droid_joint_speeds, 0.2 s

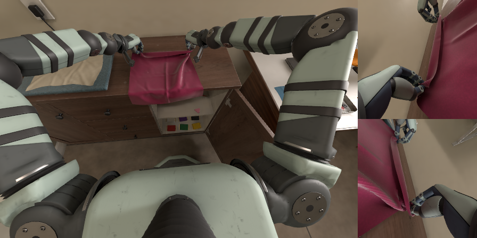R joints 124 21 34 81 5 4 -61, 696 -115 846, 44 0 -90, 71 61 35, 0, tips 12 33 105, 20 39 104, 5 41 107, -8 36 47. L joints 121 28 41 81 10 1 -68, 696 143 844, 43 0 -90, -72 61 -34, 0, tips 14 -38 102, 21 -47 105, 5 -46 104, -9 -36 47. Torso joints 536. Camera 115 -5 1246, 42 -4 -91, -9 -100 0

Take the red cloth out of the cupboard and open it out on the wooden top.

[-0.40, -0.25, -0.01, -0.79, -0.24, -0.24, -0.15, 1.00, 0.000, 0.000, 0.000, 0.000, 0.000, 0.000, 0.000, 0.000, 0.000, 0.000, 0.000, 0.000, -0.37, -0.26, -0.02, -0.75, -0.32, -0.24, -0.19, 0.99, 0.000, 0.000, 0.000, 0.000, 0.000, 0.000, 0.000, 0.000, 0.000, 0.000, 0.000, 0.000, 0.000]
